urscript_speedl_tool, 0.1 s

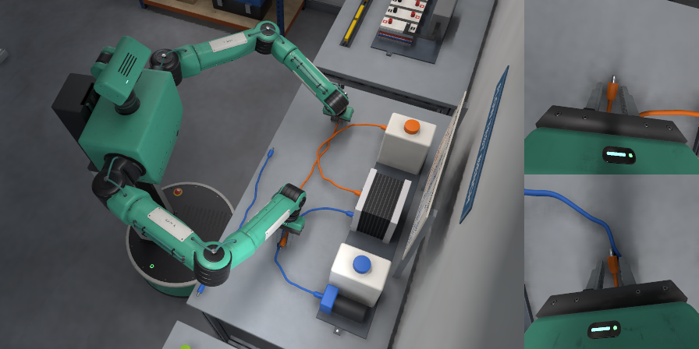R -26 1542 622, -16 92 -36, -91 0 41, 28. L 215 1549 1157, 16 92 36, 91 0 -41, 32. Base. Camera 1564, -6 86 50, 100 7 0

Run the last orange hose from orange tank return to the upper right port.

speedl(in_tool([-0.004, -0.001, 0.003, 0.00, 0.00, 0.00]), a=5) # right
rq_move(189) # right
speedl(in_tool([0.000, 0.000, 0.000, 0.00, 0.00, 0.00]), a=5) # left
rq_move(180) # left
set_base([0.000, 0.000, 0.00])
